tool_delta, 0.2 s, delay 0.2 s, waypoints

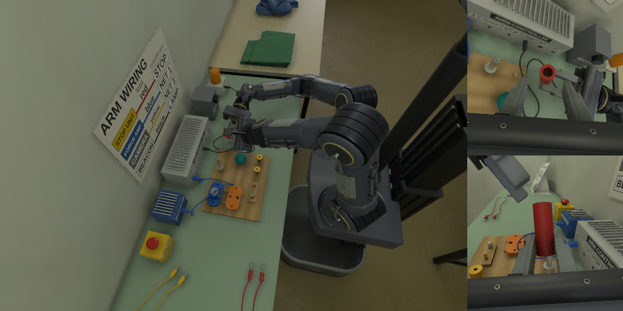R -90 825 610, -37 9 -93, -93 -13 36, 24. L -69 761 559, -51 70 51, 17 -50 85, 46. Base. Camera 982, -7 85 52, 100 8 0

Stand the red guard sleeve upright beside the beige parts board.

R500500500499499500476 L500500500501500501499 B500500500
